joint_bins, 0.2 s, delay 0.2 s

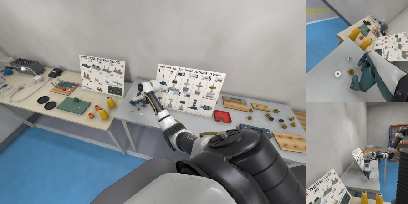R joints 26 10 80 37 -81 -48, 543 -225 28, 0 0 -100, 67 74 0, 21, tips 17 22 106, 17 72 108, 6 44 74, -10 40 66, -21 39 60. Torso joints 440. Base. Head -32 50. Camera 58 -45 688, 54 -34 -77, -53 -85 0

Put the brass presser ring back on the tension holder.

128 128 128 128 128 128 56 128 128 128 128 128 128 128 128 128 128 128 128 128 128 128 128 128 128 128 128 128
